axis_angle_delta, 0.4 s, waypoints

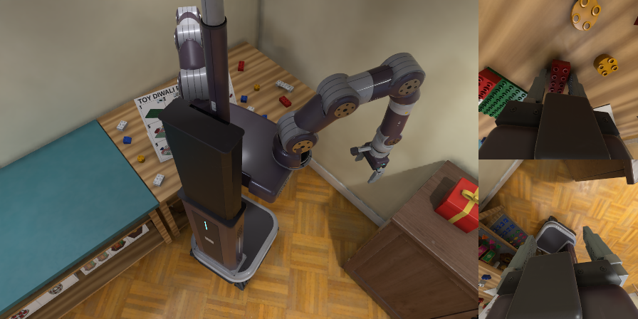R 287 -430 134, 0 0 -100, -67 -74 0, 94. L 389 469 19, 0 0 -100, 37 -93 0, 45. Base. Camera -508 -346 1148, 47 29 -83, 54 -84 0

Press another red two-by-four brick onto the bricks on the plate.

right position: 0.0 0.0 0.0; rotation: 1.00 -0.04 -0.01 0.1
left position: 0.0 0.0 0.0; rotation: 0.62 -0.78 0.00 0.1; gripper: 0.5
base: 0.0 0.0 0.0
